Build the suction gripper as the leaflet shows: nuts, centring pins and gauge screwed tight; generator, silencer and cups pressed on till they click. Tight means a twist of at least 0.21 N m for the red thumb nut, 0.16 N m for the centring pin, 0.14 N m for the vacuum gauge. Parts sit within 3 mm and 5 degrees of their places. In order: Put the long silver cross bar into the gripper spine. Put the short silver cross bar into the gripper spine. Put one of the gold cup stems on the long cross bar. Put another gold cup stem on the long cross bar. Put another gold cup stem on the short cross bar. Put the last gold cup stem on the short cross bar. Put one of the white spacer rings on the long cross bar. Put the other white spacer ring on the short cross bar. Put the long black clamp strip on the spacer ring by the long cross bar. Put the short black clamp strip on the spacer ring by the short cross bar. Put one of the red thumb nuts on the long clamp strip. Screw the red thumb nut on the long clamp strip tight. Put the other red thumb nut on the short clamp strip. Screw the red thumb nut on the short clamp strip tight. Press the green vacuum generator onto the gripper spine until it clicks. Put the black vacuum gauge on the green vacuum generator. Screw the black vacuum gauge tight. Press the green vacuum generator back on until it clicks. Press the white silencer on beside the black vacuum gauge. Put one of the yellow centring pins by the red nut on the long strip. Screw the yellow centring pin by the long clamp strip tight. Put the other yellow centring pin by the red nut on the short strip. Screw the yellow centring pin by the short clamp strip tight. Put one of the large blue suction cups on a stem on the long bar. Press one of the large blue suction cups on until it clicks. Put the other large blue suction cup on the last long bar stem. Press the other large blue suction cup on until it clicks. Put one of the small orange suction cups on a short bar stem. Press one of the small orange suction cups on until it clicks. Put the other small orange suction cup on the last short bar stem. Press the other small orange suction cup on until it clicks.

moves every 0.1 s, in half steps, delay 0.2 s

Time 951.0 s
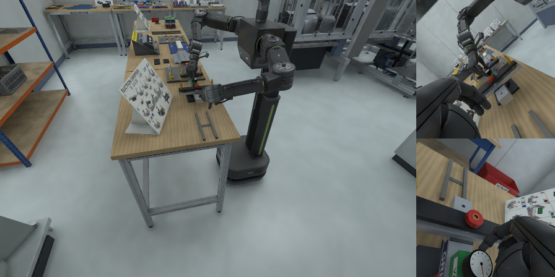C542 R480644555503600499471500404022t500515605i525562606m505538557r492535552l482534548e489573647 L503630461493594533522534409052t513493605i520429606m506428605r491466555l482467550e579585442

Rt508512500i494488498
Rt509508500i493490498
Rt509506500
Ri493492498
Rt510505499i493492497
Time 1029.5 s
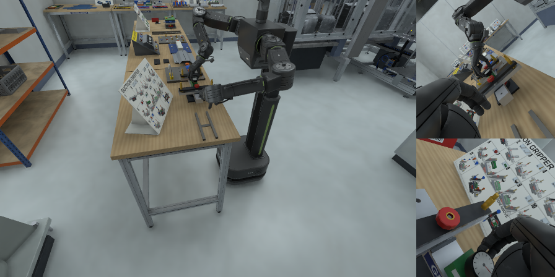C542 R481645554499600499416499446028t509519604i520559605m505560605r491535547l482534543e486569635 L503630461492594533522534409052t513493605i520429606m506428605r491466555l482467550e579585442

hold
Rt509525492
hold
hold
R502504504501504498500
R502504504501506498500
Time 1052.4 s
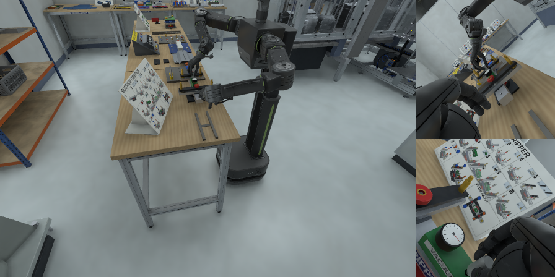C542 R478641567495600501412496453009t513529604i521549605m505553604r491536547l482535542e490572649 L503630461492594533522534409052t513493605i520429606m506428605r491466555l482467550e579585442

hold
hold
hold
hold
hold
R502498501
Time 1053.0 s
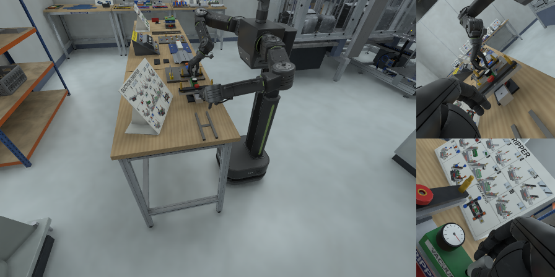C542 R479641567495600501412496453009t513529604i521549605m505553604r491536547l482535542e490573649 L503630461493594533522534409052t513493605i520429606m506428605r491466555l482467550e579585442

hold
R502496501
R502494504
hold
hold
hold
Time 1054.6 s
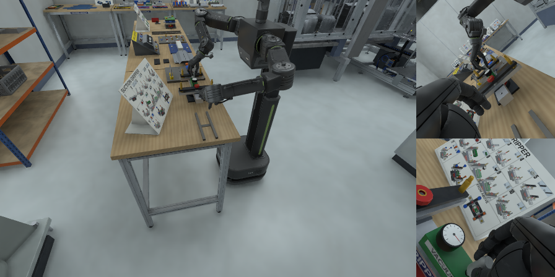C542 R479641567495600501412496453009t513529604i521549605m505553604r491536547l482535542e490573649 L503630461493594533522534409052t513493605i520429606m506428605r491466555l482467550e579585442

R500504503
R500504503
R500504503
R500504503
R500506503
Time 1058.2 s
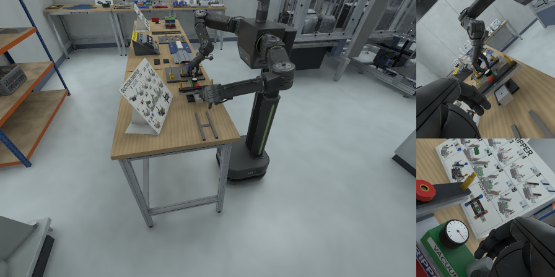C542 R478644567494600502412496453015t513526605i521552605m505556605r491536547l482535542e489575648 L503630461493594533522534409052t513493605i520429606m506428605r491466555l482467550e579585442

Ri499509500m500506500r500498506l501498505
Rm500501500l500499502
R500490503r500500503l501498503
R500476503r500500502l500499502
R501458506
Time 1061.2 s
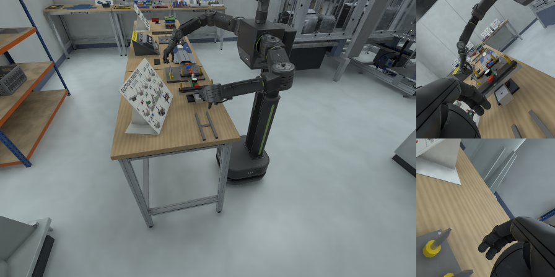C542 R428645630500600500422500438035t512515605i520563605m505563605r491534555l482532550e509578677 L502630461493594533522534409052t513493605i520429606m506428605r491466555l482467550e579586442

hold
hold
hold
R504500498
R504498498
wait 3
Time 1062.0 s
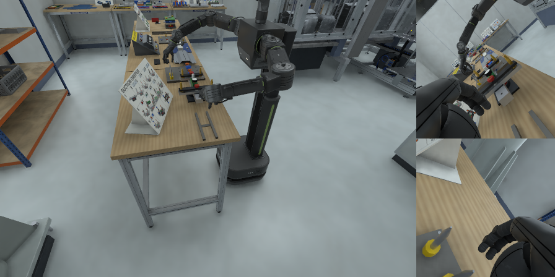C542 R428645630500600500422500438035t512515605i520563605m505563605r491534555l482532550e509578677 L503630461493594533522534409052t513493605i520429606m506428605r491466555l482467550e579586442

hold
Rt500497500i499504501m500497498
Rt500490501i497513502m499485489
Rt500481500i496520500m500475473
Rt500478499i495521498m500479465
Rt500483498i495514497m501489469
Rm501497486
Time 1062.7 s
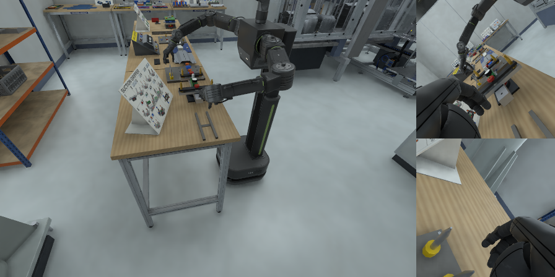C542 R428645630500600500422500438049t512499605i516582606m504539580r491534555l482532550e509578677 L503630461493594533522534409052t513493605i520429606m506428605r491466555l482467550e579586442

Rm501498494
Rm500500497
R502500501t500506501i500498501
R502504501t500512501i500492501
R502510501t500515501i500489501
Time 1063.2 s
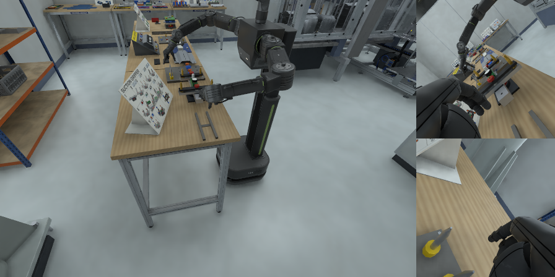C542 R428645630500600500422500438059t512491604i513589604m505537563r491534555l482532550e509578677 L503630461493594533522534409052t513493605i520429606m506428605r491466555l482467550e579586442

R502516504t500513500i500489500
R502522504t500512500i500488500
R503526502t500513500i500487500
R502530501t500508500i500487500
R502530501i500489500
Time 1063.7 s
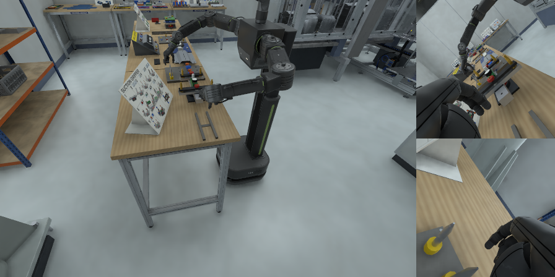C542 R428649630500600500422500438030t512511605i513570605m505537562r491534555l482532550e508580676 L503630461493594533522534409052t513493605i520429606m506428605r491466555l482467550e579586442

R502530501t500501500i500495500
R503524500t500502500i500496500
R503516500t500503500
R502508501t500501500i500499500
Rt500506499i500494499m500500499
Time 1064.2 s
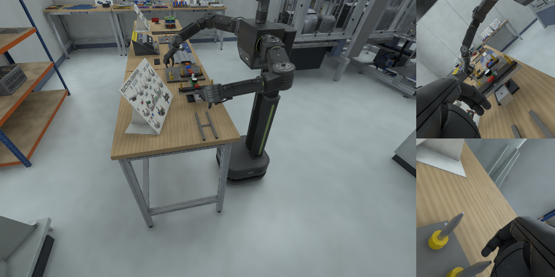C542 R428655630500600500422500438019t512517605i513560605m505537562r491534555l482532550e507582675 L503630461493594533522534409052t513493605i520429606m506428605r491466555l482467550e579586442

Rt500502500i500499500m501500500
Rt500505499i500496499
Rt500499500i500502500m500500501
Rt500499500
Ri500502501
Rt500502501i499500501
R503498502t500504500i499497500
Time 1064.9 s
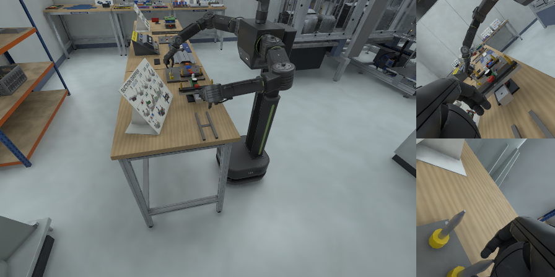C542 R428656630500600500422500438015t512520604i513559605m505537563r491534555l482532550e507582675 L503630461493594533522534409052t513493605i520429606m506428605r491466555l482467550e579586442

R505498504t500505500i500495500
Rt500505500i500494500
Rt500504500
Rt500504500i500495500
Rt500504500i501494500
Rt500504500i501494500
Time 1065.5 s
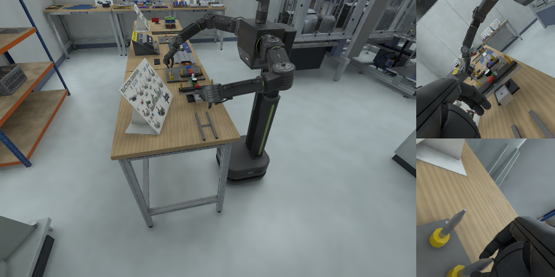C542 R428655631500600500422500438005t513526605i513553606m505537563r491534555l482532550e507582676 L503630461493594533522534409052t513493605i520429606m506428605r491466555l482467550e579586442

Rt500504500i501494500
Rt500503499i500496499
Rt501508497i501492496m500500498r500500499l501501499
Rt501511496i502489495m500500497r500500497l501501498
Ri502490496
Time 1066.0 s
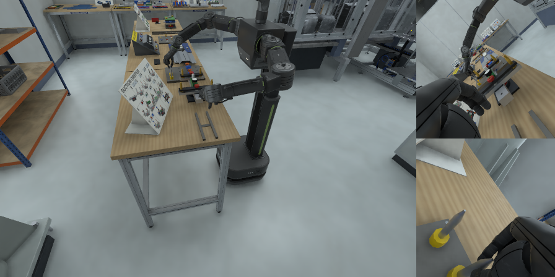C542 R428655631500600500422500438002t513528605i513549606m505537562r491534555l482533550e507582676 L503630461493594533522534409052t513493605i520429606m506428605r491466555l482467550e579586442

Rt501511497i502490497m500500497l500500498
Rm500500497r500500498l500500498
Rr500500498
hold
Ri501489496m500500497r500500498l500501498
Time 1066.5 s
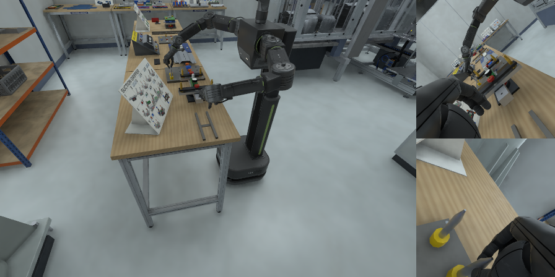C542 R428655631500600500422500438001t513529604i514549606m505537557r491534551l482533546e507582676 L503630461493594533522534409052t513493605i520429606m506428605r491466555l482467550e579586442

hold
hold
R503494500m500500498r500501498l500501498
R503492500
R502488501
R502486501m500501499r500501499
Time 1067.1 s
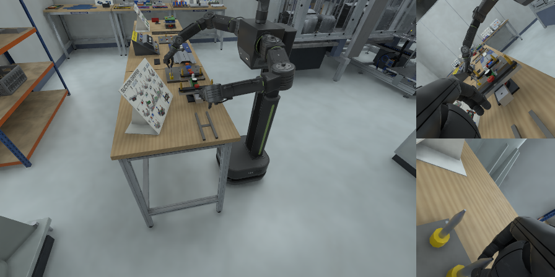C542 R428655631500600500422500438001t513529604i513549606m505537554r491535549l482535544e507582676 L503630461493594533522534409052t513493605i520429606m506428605r491466555l482467550e579586442

R502482501
R503480500
R503476500
R503474500e500486500
R503472500498500499500
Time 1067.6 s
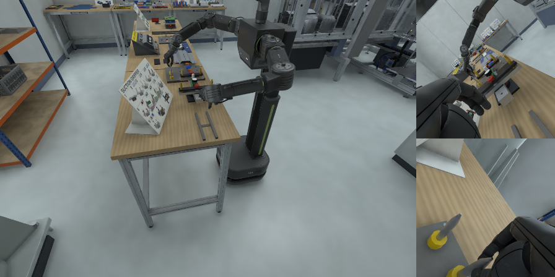C542 R428652631500600500422500438001t513529604i513549606m505538553r491536548l482535543e508581676 L503630461493594533522534409052t513493605i520429606m506428605r491466555l482467550e579586442

R503470500
R503470500
R502478501
hold
hold
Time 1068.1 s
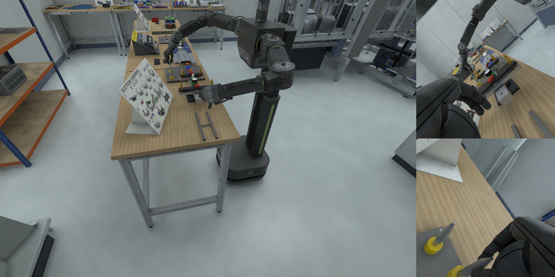C542 R428646631500600499422500438001t513529604i513549606m505538553r491536548l482535543e509579677 L503630461493594533522534409052t513493605i520429606m506428605r491466555l482467550e579585442

hold
R509486502
R517470500500498503500
R527450498500494503500
R533436492500490500500
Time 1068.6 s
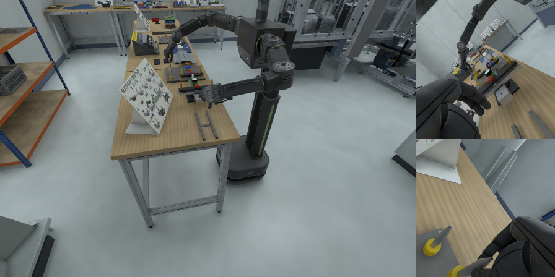C542 R429644631500600500422500437001t513529604i513549606m505538553r491536548l482535543e510578678 L502630461493594533522534409052t513493605i520429606m506428605r491466555l482467550e579585442

R543426490500488500500
R552424484500484500500
R563424472500480500500
R573430460501478498500
R578436446500476497500e522482511
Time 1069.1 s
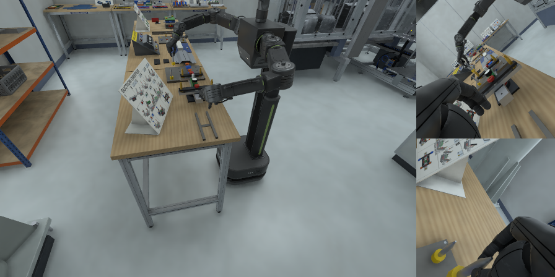C542 R438629628499600500428499430001t513529604i513548606m505538553r491536548l482535543e517576684 L503630461493594533522534409052t513493605i520429606m506428605r491466555l482467550e579585442

R577446438500474497500e512484507
R570458430498472499500e501486498
R564468425498472499500e489486492
R557476420498472499500e480482483
R552476414501472498500e469478474
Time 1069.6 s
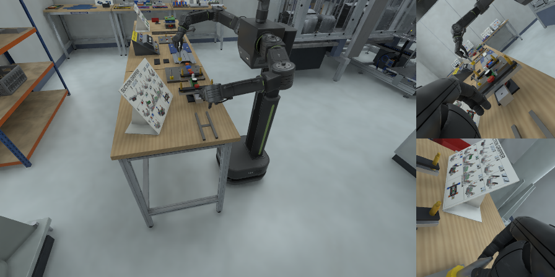C542 R453618615499600500443499418001t513529604i513548605m505538553r491536548l482535543e520573685 L503630461493594533522534409052t513493605i520429606m506428605r491466555l482467550e579585442

R548480409501474498500e461476468
R546482402500474500500e454474461
R544488401498474499500e452472454
R544490401498472499500
R543492402498472499500
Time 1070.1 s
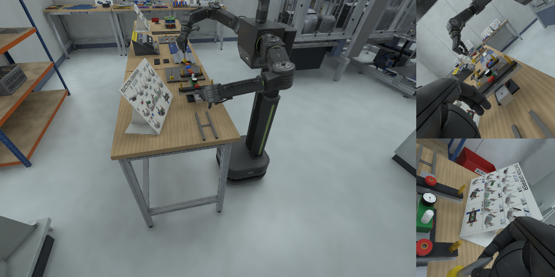C542 R463614595499600501460500408001t513529604i513548605m505538553r491536548l482535543e512567678 L503630461493594533522534409052t513493605i520429606m506428605r491466555l482467550e579585442

R543496402498474499500
R540498403497474500500
R540498403497474500500e451478428
R539498402499474502500
R538500399500474500500
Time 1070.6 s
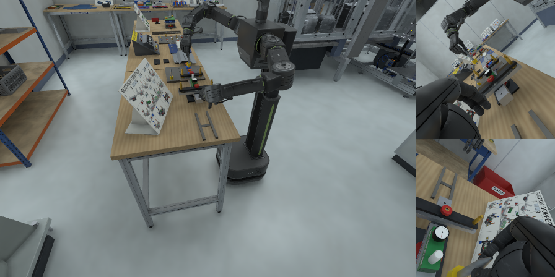C542 R471614573500600500479500402001t513529604i513548605m505538553r491536548l482535543e501563665 L503630461493594533522534409052t513493605i520429606m506428605r491466555l482467550e579585442

R537502398500474500500
R537502398498474499500e460492407
R537500400497476500500
R535500404497478500500
R534500405497478500500
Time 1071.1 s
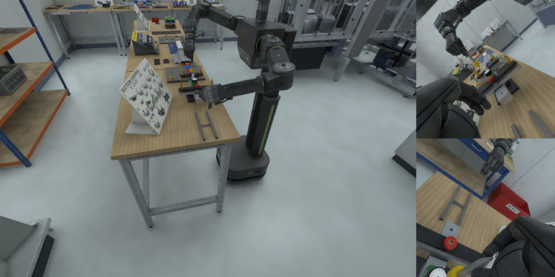C542 R479614551500600501498501400001t513529604i513548605m505538553r491536548l482535543e492560646 L503631461493594533522534409052t513493605i520429606m506428605r491466555l482467550e579585442

R531504406498480499500
R529516404498480499500e480516400
R529534404498480499500e484524398
R525550416497484500500
R518562436497488500500
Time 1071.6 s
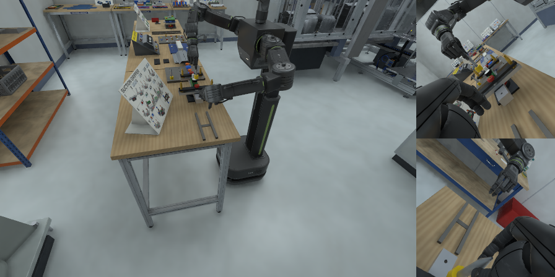C542 R485617529501600501514501401001t513529604i513548605m505538553r491536548l482535543e487562625 L503630461493594533522534409052t513493605i520429606m506428605r491466555l482467550e579585442

R512570461
R508572483
R504564498
R503552502
R502530504e499512492
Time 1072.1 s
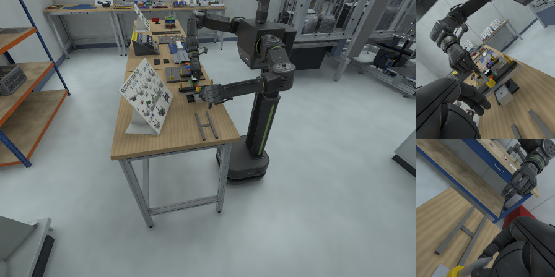C542 R488631520501600500520500402001t513529604i513548605m505538553r491536548l482535543e485571615 L503630461493594533522534409052t513493605i520429606m506428605r491466555l482467550e579585442

hold
R500502503
hold
hold
hold
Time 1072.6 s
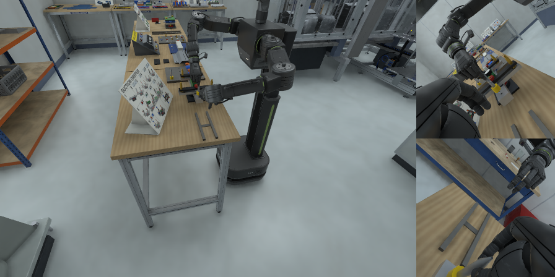C542 R488635520501600500519499402001t513529604i513548605m505538553r491536548l482535543e485572614 L503630461492594533522534409052t513493605i520429606m506428605r491466555l482467550e579585442

hold
R501498506
hold
hold
hold
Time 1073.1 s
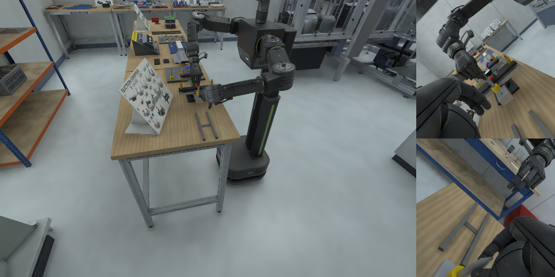C542 R488635520501600500519499402001t513529604i513548605m505538553r491536548l482535543e485572614 L503630461493594533522534409052t513493605i520429606m506428605r491466555l482467550e579585442

hold
R503498502
R506500502500500497500
hold
R504502501
R503502502
R503504502
hold
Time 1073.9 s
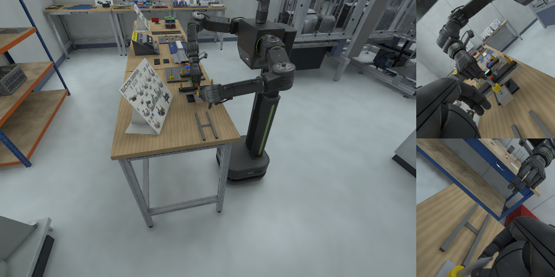C542 R488636520502600500519499402001t513529604i513548605m505538553r491536548l482535543e485573614 L503630461493594533522534409052t513493605i520429606m506428605r491466555l482467550e579585442

hold
hold
hold
hold
hold
R502498501
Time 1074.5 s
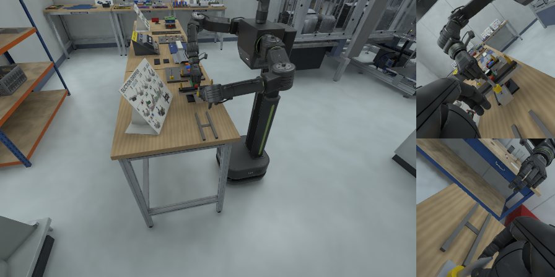C542 R488636520502600500519499402001t513529604i513548605m505538553r491536548l482535543e485573614 L503630461493594533522534409052t513493605i520429606m506428605r491466555l482467550e579585442

hold
R500500503
R502502504
R502502504
R502502504
R502502504
R502502501
R502502501
